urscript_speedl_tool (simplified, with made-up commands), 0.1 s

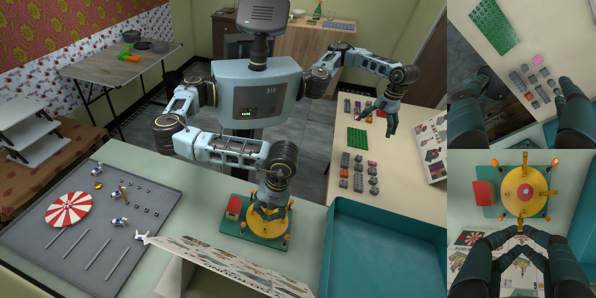R 134 601 371, -1 100 2, 96 2 -29, 2, tips 19 -11 130, 19 7 130, -19 6 130, -19 -5 130. L 642 599 783, -1 100 0, 54 0 -84, 112, tips 19 66 131, 19 -66 131, -19 -66 131, -19 66 131. Base. Camera 1575, 0 69 73, 100 -1 0

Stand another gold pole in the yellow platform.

right: speedl(in_tool([-0.002, 0.001, 0.068, 0.00, 0.00, 0.00]), a=5)
right: rq_move(255)
right: set_thumb([0.000, 0.000, 0.000])
right: set_index([0.000, 0.000, 0.000])
right: set_middle([0.000, 0.000, 0.000])
right: set_ring([0.000, 0.000, 0.000])
left: speedl(in_tool([0.000, 0.000, 0.000, 0.00, 0.00, 0.00]), a=5)
left: rq_move(0)
left: set_thumb([0.000, 0.000, 0.000])
left: set_index([0.000, 0.000, 0.000])
left: set_middle([0.000, 0.000, 0.000])
left: set_ring([0.000, 0.000, 0.000])
set_base([0.000, 0.000, 0.00])
